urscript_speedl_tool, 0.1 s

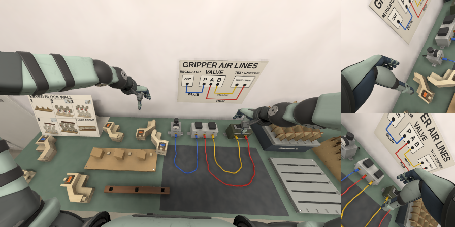R 309 416 307, 0 100 0, 4 0 100, 77, tips 12 -7 104, 18 81 107, 3 85 105, -10 85 102. L -132 385 417, 1 100 -6, -39 -5 -92, 72, tips 12 0 106, 18 -84 106, 3 -84 105, -11 -86 102. Base. Camera 729, 0 75 67, 100 0 0

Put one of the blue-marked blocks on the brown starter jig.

speedl(in_tool([0.000, 0.000, 0.000, 0.00, 0.00, 0.00]), a=5) # right
rq_move(10) # right
set_thumb([0.000, 0.000, 0.000]) # right
set_index([0.000, 0.000, 0.000]) # right
set_middle([0.000, 0.000, 0.000]) # right
set_ring([0.000, 0.000, 0.000]) # right
speedl(in_tool([0.017, -0.024, 0.068, -0.06, 0.08, 0.64]), a=5) # left
rq_move(5) # left
set_thumb([0.000, 0.000, 0.000]) # left
set_index([0.000, 0.000, 0.000]) # left
set_middle([0.000, 0.000, 0.000]) # left
set_ring([0.000, 0.000, 0.000]) # left
set_base([0.000, 0.000, 0.00])
